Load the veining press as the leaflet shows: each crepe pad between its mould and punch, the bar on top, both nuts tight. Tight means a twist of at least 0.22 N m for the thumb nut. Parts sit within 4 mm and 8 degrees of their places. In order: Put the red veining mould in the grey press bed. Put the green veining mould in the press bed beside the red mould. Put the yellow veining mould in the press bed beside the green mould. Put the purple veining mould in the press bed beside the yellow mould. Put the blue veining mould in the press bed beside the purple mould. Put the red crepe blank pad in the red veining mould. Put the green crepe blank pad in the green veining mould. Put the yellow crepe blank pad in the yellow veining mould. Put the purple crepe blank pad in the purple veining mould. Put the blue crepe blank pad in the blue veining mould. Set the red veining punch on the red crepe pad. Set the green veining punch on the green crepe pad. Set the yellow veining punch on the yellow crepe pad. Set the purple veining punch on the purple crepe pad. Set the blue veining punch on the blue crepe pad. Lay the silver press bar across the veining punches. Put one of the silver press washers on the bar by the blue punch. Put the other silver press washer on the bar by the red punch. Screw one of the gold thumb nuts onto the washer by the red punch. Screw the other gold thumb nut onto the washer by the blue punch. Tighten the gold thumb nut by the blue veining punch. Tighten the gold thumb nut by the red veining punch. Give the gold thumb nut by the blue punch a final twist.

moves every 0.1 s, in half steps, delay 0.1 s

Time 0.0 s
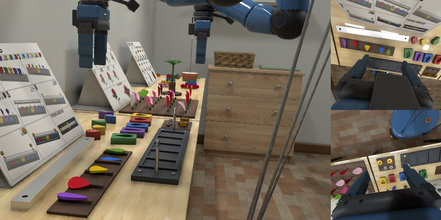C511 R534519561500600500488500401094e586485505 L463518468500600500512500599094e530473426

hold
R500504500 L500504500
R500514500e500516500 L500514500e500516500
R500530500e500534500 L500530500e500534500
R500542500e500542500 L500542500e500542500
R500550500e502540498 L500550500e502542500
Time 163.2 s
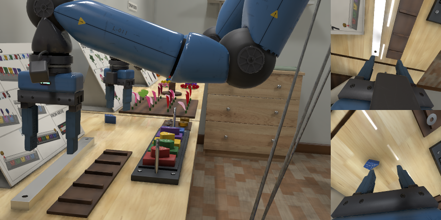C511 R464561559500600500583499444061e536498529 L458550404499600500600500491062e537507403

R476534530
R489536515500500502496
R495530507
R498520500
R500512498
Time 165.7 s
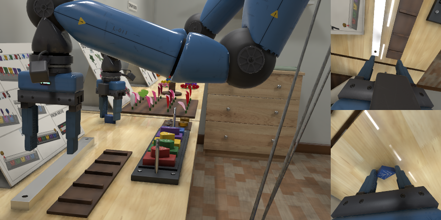C511 R459571565500600500583500444051e530493533 L458550404500600500600500491062e537507403

R503470497
R509462494
R523464476500494500500
R538470459500488500500
R546482449500484500500
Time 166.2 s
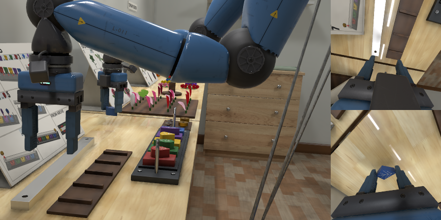C511 R463563562500600500584500446051e538499529 L458550404500600500600500491062e537507403

R547490444500482500500
R545494447500482498500
R546498449500482498500
R547500446500482500500
R549498446500482500500
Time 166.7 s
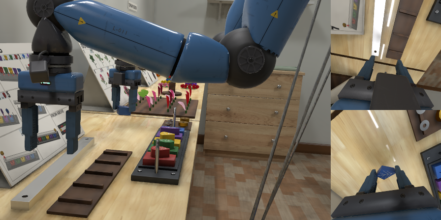C511 R475560547500600501592500461051e553507519 L458550404500600500600500491062e537507403

R549494446498482498500
R549494446498482498500
R550494448500482500500
R552494447500482500500
R554496451500482498500
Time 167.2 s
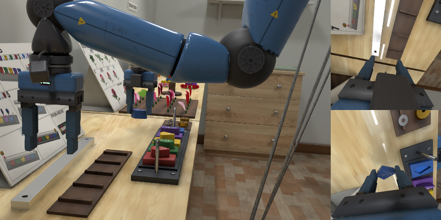C511 R491558530500600500598500480051e568511513 L458550404500600500600500491062e537507403

R560498458500484498500
R564500467498488500500
R566500475498494500500
R560500482
R551500488
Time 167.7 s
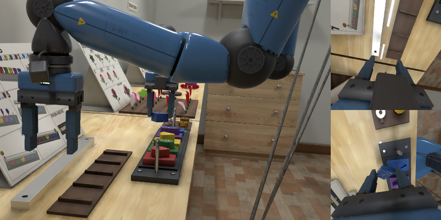C511 R506558522500600500599500489051e586512509 L458550404500600500600500491062e537507403

R535508492
R519514496
R508514498
R502510500
R502508498
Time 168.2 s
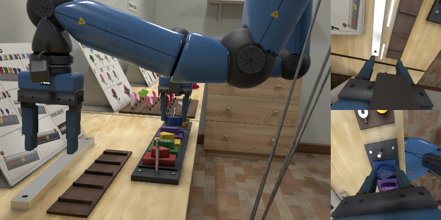C511 R513561520500600500599500489051e591512508 L458550404500600500600500491062e537507403

hold
hold
R500500500
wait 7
R498500502
hold
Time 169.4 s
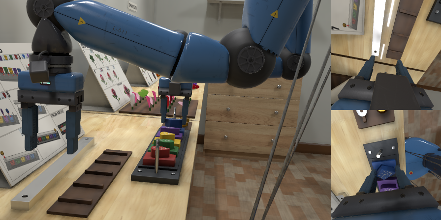C511 R513562520500600500599500489051e591512508 L458550404500600500600500491062e537507403

R498500502
R498500502
R498502502
R500506502
R500506500
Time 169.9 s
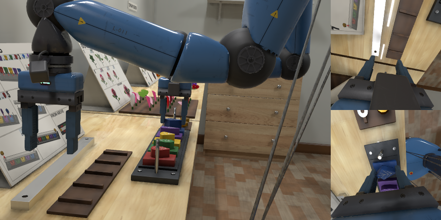C511 R513563521500600500599500489051e591512508 L458550404500600500600500491062e537507403

R500504500
R500504500
R500504500
hold
hold
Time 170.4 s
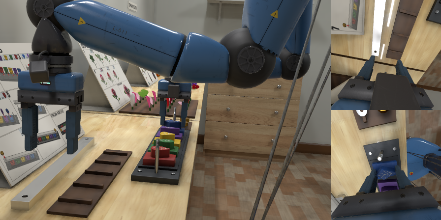C511 R512564521500600500599500489051e591512508 L458550404500600500600500491062e537507403

hold
hold
hold
R500500500
R500502500
hold
R500502498
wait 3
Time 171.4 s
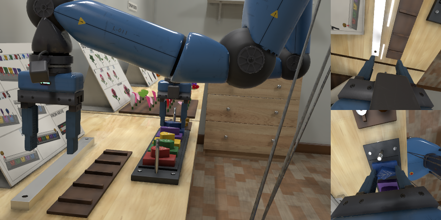C511 R512564520500600500599500489051e591512508 L458550404500600500600500491062e537507403

R500498500500500500514
R500498500500500500508
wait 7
R500500500
hold
hold
R500492500 L500500502
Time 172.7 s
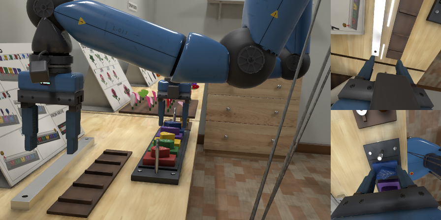C511 R512564520500600500599500489059e591512508 L458550404500600500600500491062e537507403

R502484498 L499502504500500500503
R502482498 L495506507
R500482498 L492508512500500500497
R488478491 L491510514
R475476481500500500503 L489512517500500500497
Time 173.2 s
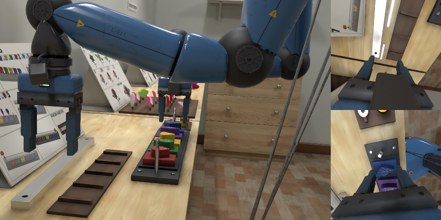C511 R512560520500600500599500488059e590512509 L457552406500600500600500491065e536506404

R456486469 L488514517500500500497
R444498460500498500496 L488514517
R439502459 L488514517
R437502459 L489514517
R437500457500498500497 L489512517500498500497
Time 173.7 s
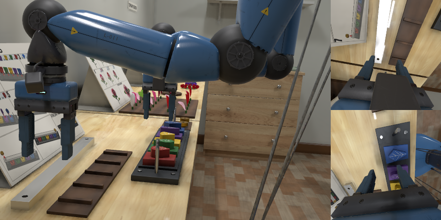C511 R498558510500600500599500489055e575512510 L454556411500600500600500492056e533505405

R436498455 L489512517
R438500453498498500497 L489514517502500500497
R438502453 L488514517
R438502453500500500497 L489514517
R438500455500498500500 L491516516500500502497
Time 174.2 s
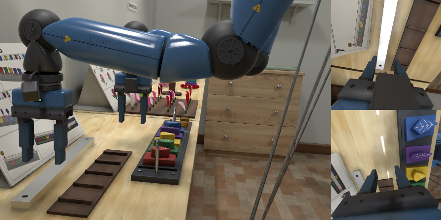C511 R480558497500600500600500491046e557509506 L450560415500600500600500492051e529503407

R439498457498498502497 L493518514
R439498459498498502496 L492520512500500500500
R439500459 L494522508
R437502459 L493524506500500500497
R442512460 L495524503
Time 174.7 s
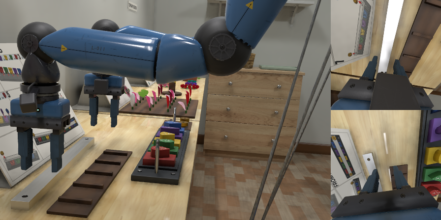C511 R463559486500600500600500492042e539502501 L448566419500600500600500492045e527502408

R449526465 L498524502
R466540475 L500520502
R482548486 L502518500
R495546495 L502514500
R500534498 L502508502500498500503
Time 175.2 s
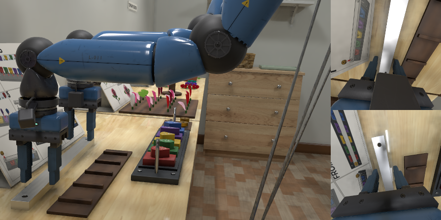C511 R453569478500600500600500492042e529494497 L448572419500600500600500492045e526502408

R502520500 L500504502
R500510500 L500504500
R498506500 L500504500
R498504500 L500504500500500500497
R500502500
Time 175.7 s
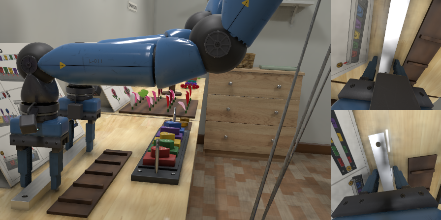C511 R453573478500600500600500492042e528494497 L448573419500600500600500493048e526501408

hold
hold
hold
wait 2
R498500500500500500492 L500500500500500500492
R496500501
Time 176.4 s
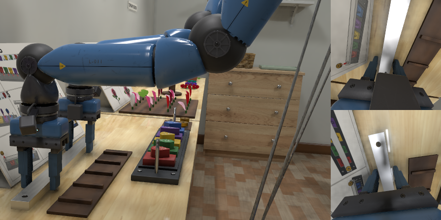C511 R452574478500600500600500492042e527494497 L448574419500600500600500493045e526501408

L500498500
hold
R500500500500500500492
L502500500500500500492
R500500500500500500492
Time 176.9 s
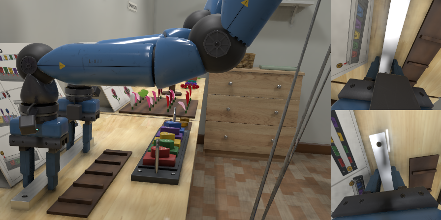C511 R452574478500600500600500493032e527493496 L448573419500600500600500493032e526501408

L500500500500500500492
hold
hold
R500492500 L500494500
R500484498 L500484500
R502470498 L500468502
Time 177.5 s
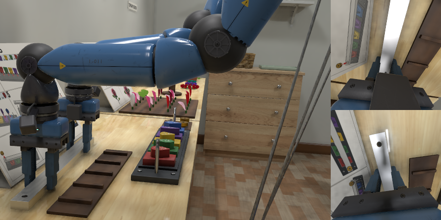C511 R452573478500600500600500493032e527494497 L448573419501600500600500493032e526502408

R506460501 L503456505
R516452509 L515450513
R527448518 L530448522500500500500
R536454525 L540454532
R546462529502502500500 L545462535500502500500
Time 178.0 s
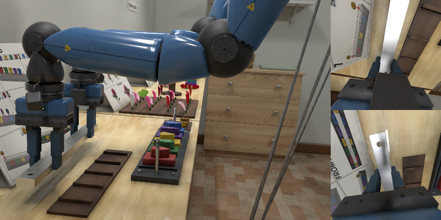C511 R456561481500600499600500493032e536500500 L452561422500600500600500493032e532504409

R550468530 L548466538500504500500
R552472531 L550468538
R553472533502502500500 L552468537
R553472533 L550468538502504500500
R553474533502504500500 L552470537
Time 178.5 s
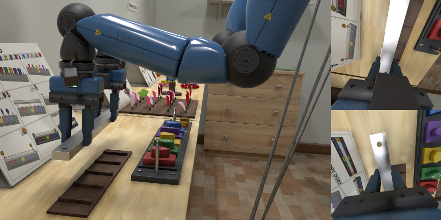C511 R470553490499600499600501492032e550507505 L465553431500600499600500492032e542508411

R555476533 L554472537502504500500
R555478535 L556478537
R557482534 L556484537502504500500
R557490534502504498500 L557490536
R557494534 L556494538502504500500
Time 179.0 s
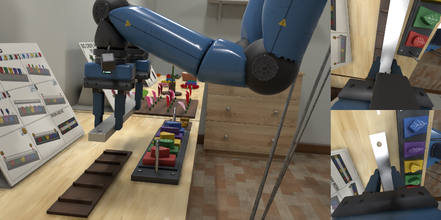C511 R487548501500600500600500490032e564511508 L481547442500600499600500490032e552510410

R557496536 L556498538
R559496536500504500500 L556498537502504500500
R560496538 L556500537
R560496538 L557500534
R555498533 L550502530500502500500
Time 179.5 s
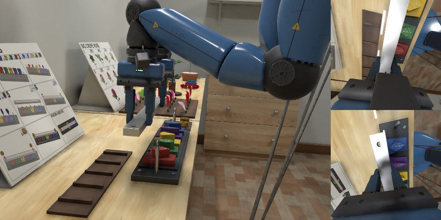C511 R503547511500600500599500489032e580512510 L497547452500600500599500489032e560512409

R545502525 L543504525
R531506518 L531508520
R519508512 L520510514
R510508506 L510510506
R502504500 L504508501
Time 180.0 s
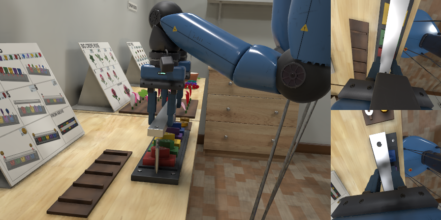C511 R511549516500600500599500488032e588512509 L504549457500600500599500488032e563512407

R500500498 L502504500
R502498498 L502502500
R502498500
hold
hold
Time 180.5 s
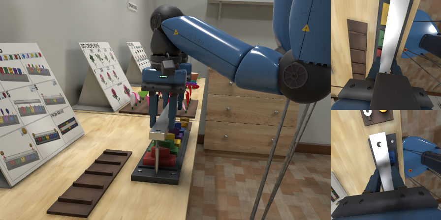C511 R511550516500600501599500488032e589512509 L505550457500600500599500489032e564512407

hold
R500496498
L500498498498502500500
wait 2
R502498498 L502500498
L501500496
R502500498
hold
L502500500
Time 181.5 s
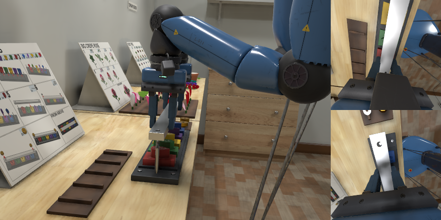C511 R511551515500600500599500488032e589512509 L505551457500600500599500488032e564512407

R500500502 L502502500
R502502500 L502504500
R502502500 L502504498
R500504500 L502504498
R500504502 L500504498
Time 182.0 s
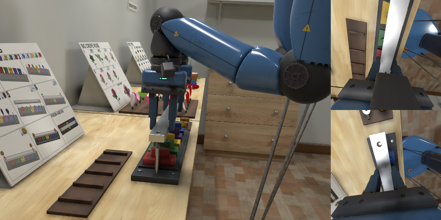C511 R512552515500600500599500488032e589512509 L505552457500600500599500488032e564512407

R500504502 L500504500
R500502502 L502504498
hold
R500498500
L500498498
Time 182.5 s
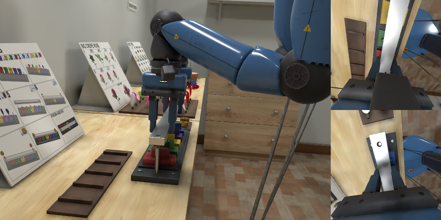C511 R512553515500600500599500488032e590512509 L505553457500600500599500488032e564512406

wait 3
R500500500 L502500500
R502502500 L502504498
R502508500 L502508500
R500512500 L502512500
R500512500 L500514500
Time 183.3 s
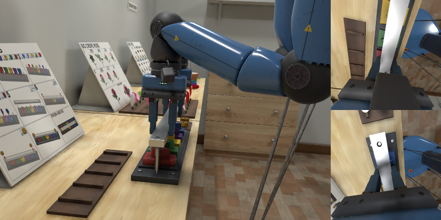C511 R512555515500600500599500488032e590512509 L505555457500600500599500488032e565512406

R502512500 L498514500
R502512500 L500514500
R500510502 L500512500
R500506502 L500508500
R500502500 L500506498
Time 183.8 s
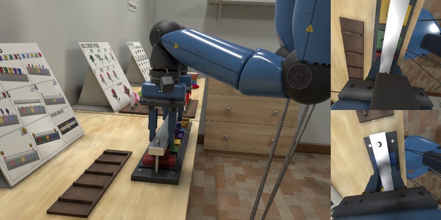C511 R512559516500600500599500488032e591512509 L505559457500600500599500488032e565512406

R500502500
L499502496
R500500502 L500502498
R502502502 L499504496
hold
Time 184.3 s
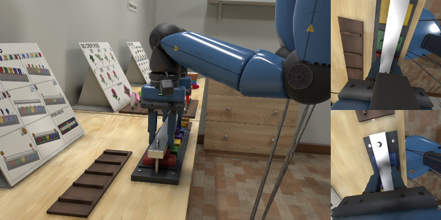C511 R512560516500600500599500488032e591512509 L505560457500600500599500488032e565512406

hold
hold
R500498502500500498514 L499502496500500500514
R500498502500500500510 L499502496500500500510
R500498502500500500500
hold
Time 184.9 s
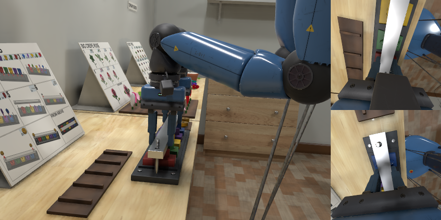C511 R512560516500600500599500488033e591512509 L505560457500600500599500488033e565512406

L500502498
hold
R502500500
hold
hold
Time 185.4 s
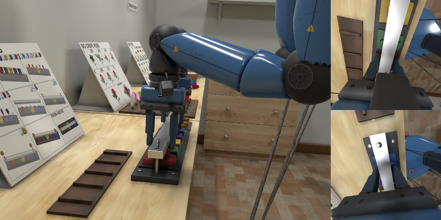C511 R512560516500600500599500488042e591512509 L505561456500600500599500488042e565512406

hold
R500492500 L500490500
R498484500 L500480502
R498472500 L500466500
R499462506 L500456492
R500462525 L494458466
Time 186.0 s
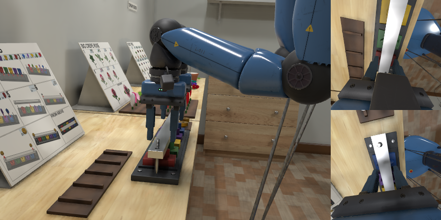C511 R512554516500600500599500488042e590512509 L504554456500600500599500488042e565512406

R502470545 L490468439
R503482557 L487484427
R500492564 L485496425
R497496568 L485500427
R496500571502500500503 L487500427
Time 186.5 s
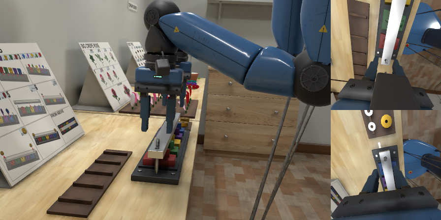C511 R512550530500600499599500488042e585512508 L501549439500600501599500488042e569512402

R495506569 L487500423
R497514566502500500495 L485498417
R497520566 L483496418
R496524564 L482494420
R495530559 L482494422
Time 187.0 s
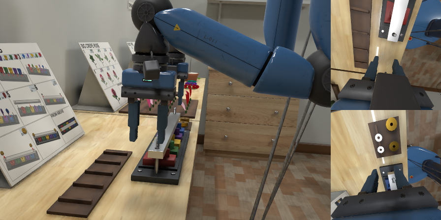C511 R511553549500600500599500488042e578512512 L497548417500600501599500488042e572512402

R497538550500500500495 L484496422
R497546533 L487498427
R498548517 L490498437
R499540506 L491500451
R500530500 L492500465
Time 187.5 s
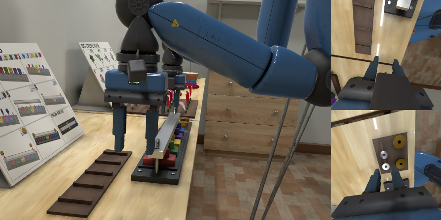C511 R510565559500600499599500488032e575512514 L493547398500600501599500488042e569512403

R500518498 L495500479
R498508498 L497500488
L499500494
hold
hold
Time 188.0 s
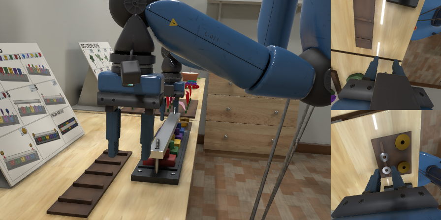C511 R510569559500600500599500488032e576512514 L492548393500600500599500488042e568512403

R502502500
R502504498
R502506498
R502506498
R502508500
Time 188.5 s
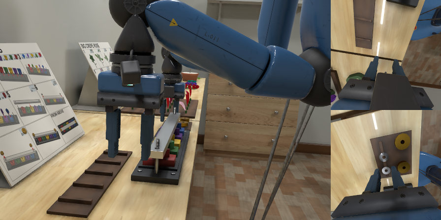C511 R510570558500600500599500488032e576512513 L492548393500600500599500488042e568512403

R502508500
R502508500
R502506500
R502504500
hold
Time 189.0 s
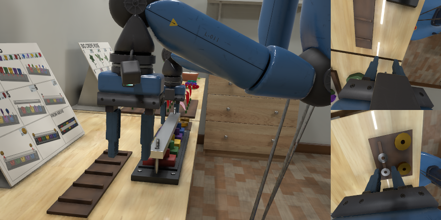C511 R510572558500600500599500488032e576512513 L492548393500600500599500488042e568512403

hold
R500500500500500500497
hold
R498498500500500500507
hold
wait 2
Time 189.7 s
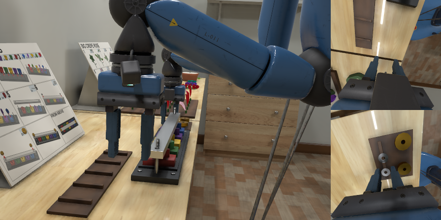C511 R510572558500600500599500488029e576512513 L492548393500600500599500488042e568512403

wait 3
R502500500500500500497
hold
hold
R500500502500500500497
hold
R500500500500500500497
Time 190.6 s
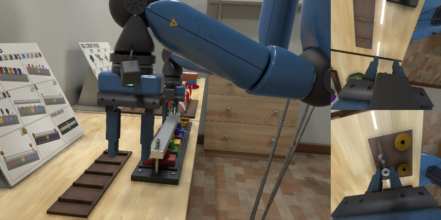C511 R510572558500600500599500488023e576512513 L492548393500600500599500488042e568512403

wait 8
R500494500
R500488498
R500478498
R500470500
R502460500
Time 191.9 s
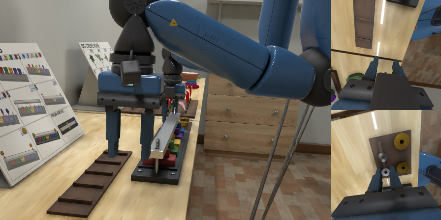C511 R510568558500600500599500488023e576512513 L492548393500600500599500488042e568512403

R503454495
R503454485
R502458475
R506466464
R509474457
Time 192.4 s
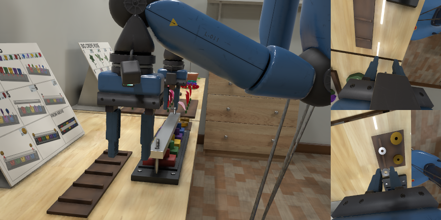C511 R511556554500600500599500488023e578512512 L492548393500600500599500488042e568512403

R508478455
R506478454
R507480451
R509484451
R506492455
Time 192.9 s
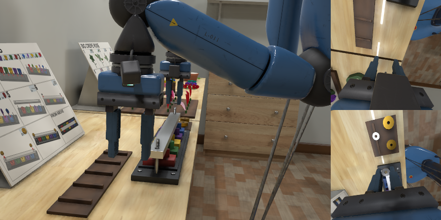C511 R513550541500600500599500488023e584512508 L492548393500600500599500488042e568512403

R504500462
R502508475
R501514487
R501512494
R500506498
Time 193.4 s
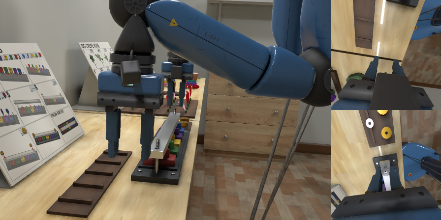C511 R514552533500600500599500488023e587512508 L492548393500600500599500488042e568512403

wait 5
R500500500
hold
hold
R498500500
hold
hold
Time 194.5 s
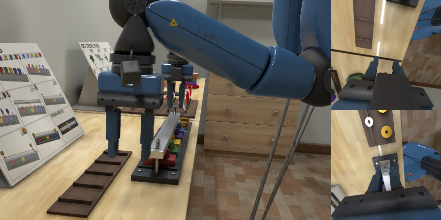C511 R514552533500600500599500488023e587512508 L492548393500600500599500488042e568512403

hold
R500502500
R500504500
R502504500
R502504500
R500504500
